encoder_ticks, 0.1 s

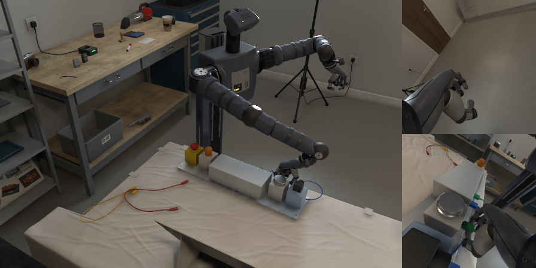R joints 81 -2 -110 26 -79 113 14, 581 -161 31, 4 -20 -98, -96 -29 2, 4, tips 18 33 106, 18 59 108, 7 45 63, -10 43 56, -22 41 51. L joints 112 71 -92 124 76 -111 120, 445 359 268, 9 -16 -98, -32 -94 12, 16, tips 17 -25 107, 17 -69 108, 6 -43 74, -10 -40 66, -21 -39 59. Torso joints 597. Base. Camera 1278 -1197 1081, -65 53 -55, 63 78 0
2972,2027,794,2340,1148,3336,2203,4,18,33,106,18,59,108,7,45,63,-10,43,56,-22,41,51,3320,2858,1002,3458,2914,780,3411,16,17,-25,107,17,-69,108,6,-43,74,-10,-40,66,-21,-39,59,597,0,0,2048

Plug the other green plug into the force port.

2972,2032,792,2335,1145,3336,2194,0,20,50,97,23,40,95,7,44,63,-11,43,56,-21,41,51,3321,2855,1002,3458,2914,779,3413,16,17,-25,107,17,-70,108,6,-44,74,-10,-40,66,-21,-39,59,597,0,0,2048
